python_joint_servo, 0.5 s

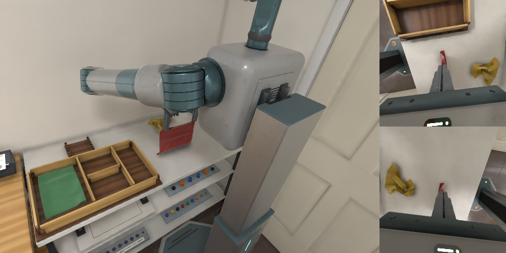R joints 61 43 -87 125 59 -89 -9, 463 -183 193, 7 -1 -100, -100 -2 -7, 2. L joints 74 19 -102 116 64 -82 9, 464 18 192, 8 0 -100, 100 -3 8, 2. Torso joints 929. Base. Camera -319 550 855, 62 -56 -56, -60 -79 12
right.servo_j([1.069, 0.756, -1.511, 2.190, 1.036, -1.545, -0.161])
right.gripper.move(0.002)
left.servo_j([1.293, 0.335, -1.783, 2.025, 1.117, -1.440, 0.158])
left.gripper.move(0.002)
torso.move(0.929)
base.move(0.000, 0.000, 0.000)

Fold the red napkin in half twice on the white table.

right.servo_j([0.973, 0.772, -1.581, 2.287, 0.844, -1.536, -0.103])
right.gripper.move(0.000)
left.servo_j([1.220, 0.312, -1.862, 2.110, 0.956, -1.466, 0.257])
left.gripper.move(0.000)
